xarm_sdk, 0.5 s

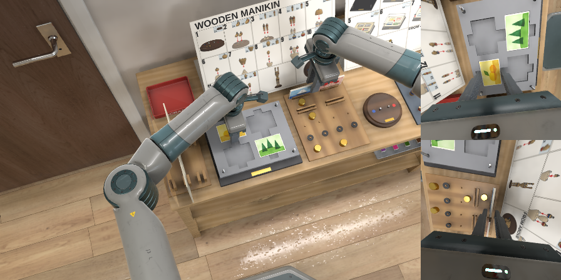R 736 -277 64, 0 -1 -100, 100 1 0, 22. L 675 2 44, 0 0 -100, -100 -1 0, 55. Base. Camera 218 136 1233, 35 -5 -94, -28 -96 -5
right.set_servo_cartesian([736.1, -277.3, 63.9, 179.9, 0.3, 90.4])
right.set_gripper_position(146)
left.set_servo_cartesian([675.3, 1.5, 44.1, 180.0, -0.2, -89.6])
left.set_gripper_position(365)
base.move(0.0, 0.0, 0.0)

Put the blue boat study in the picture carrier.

right.set_servo_cartesian([735.7, -277.5, 63.9, 179.8, -0.2, 90.4])
right.set_gripper_position(0)
left.set_servo_cartesian([675.5, 1.3, 43.1, 180.4, -0.4, -89.6])
left.set_gripper_position(465)
base.move(-0.1, 0.1, 0.0)
